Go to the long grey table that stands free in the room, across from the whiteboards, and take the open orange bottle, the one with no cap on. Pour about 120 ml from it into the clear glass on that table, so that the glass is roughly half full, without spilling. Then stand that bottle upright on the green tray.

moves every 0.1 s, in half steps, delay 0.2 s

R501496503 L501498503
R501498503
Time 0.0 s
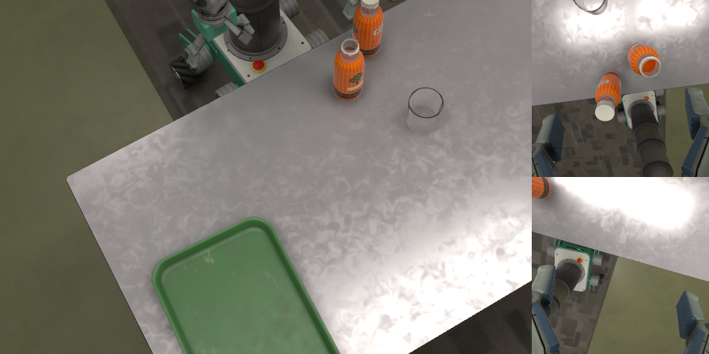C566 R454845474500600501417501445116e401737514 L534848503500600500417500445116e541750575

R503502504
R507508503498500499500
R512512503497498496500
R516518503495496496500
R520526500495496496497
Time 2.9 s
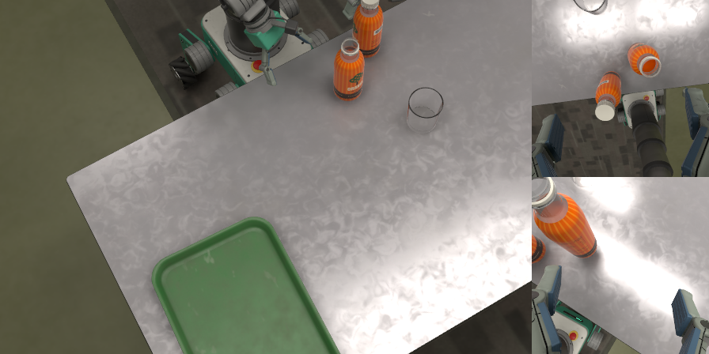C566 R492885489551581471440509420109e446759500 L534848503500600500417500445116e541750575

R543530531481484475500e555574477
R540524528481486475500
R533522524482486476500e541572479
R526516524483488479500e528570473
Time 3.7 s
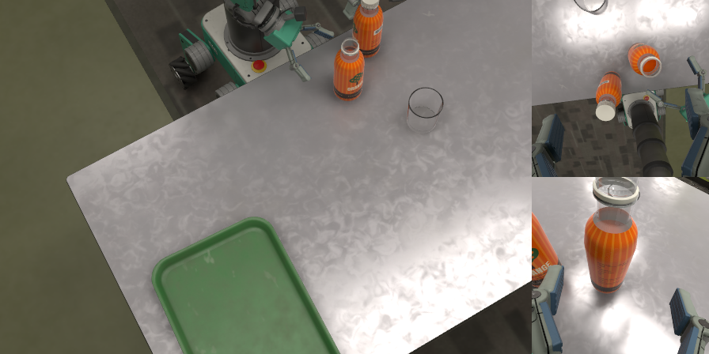C566 R506895498577555466457504410106e462787491 L534848503500600500417500445116e541750575

R509504509491494487500e505536485
R506502507494496490495e502530487
R503500504494496493500e500520491
hold
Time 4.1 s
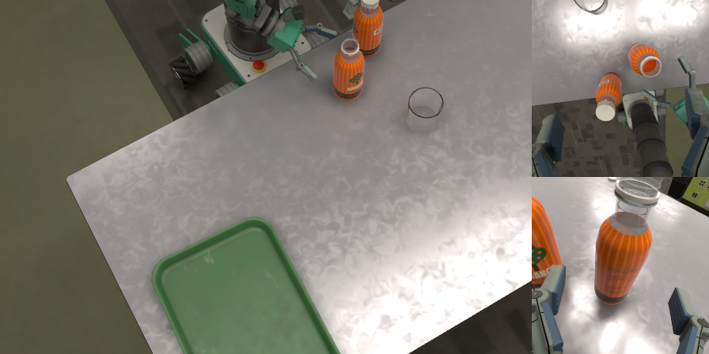C566 R508897500583545467463501407101e463794488 L534848503500600500417500445116e541750575

hold
hold
hold
hold
R498496504
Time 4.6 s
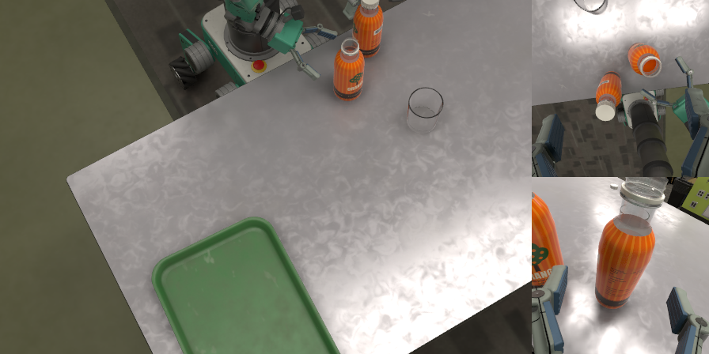C566 R508897500584543467464500407101e463796488 L534848503500600500417500445116e541750575

R498494504
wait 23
R502500501
R507502499
R512504497
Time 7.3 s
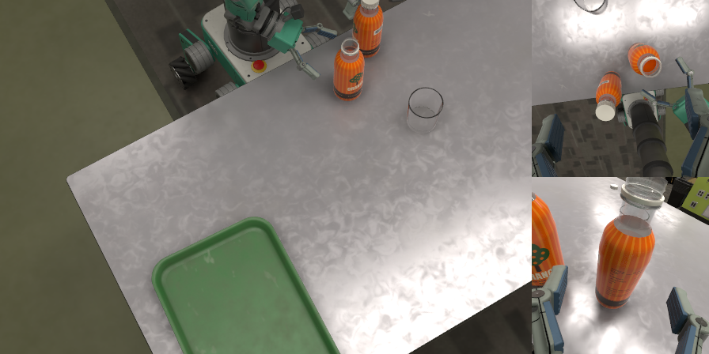C566 R508897500584543467464500407101e463795488 L534848503500600500417500445116e541750575

R519506493
R524508491
R528510491
R531512490
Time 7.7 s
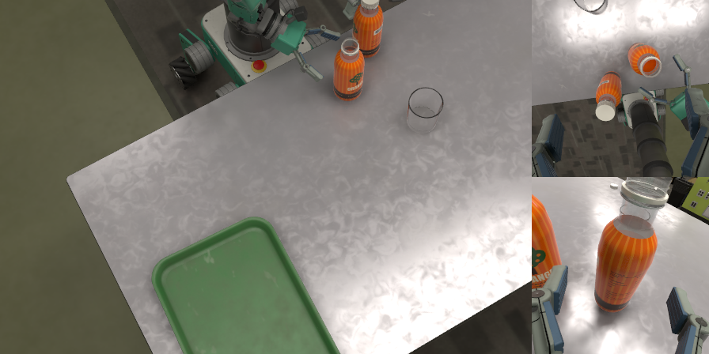C566 R512898498584543467464500407101e464797488 L534848503500600500417500445116e541750575

R532514489e493520486
R530516488e482528472
R527514489500500500495e486526478
R524510491e497518492
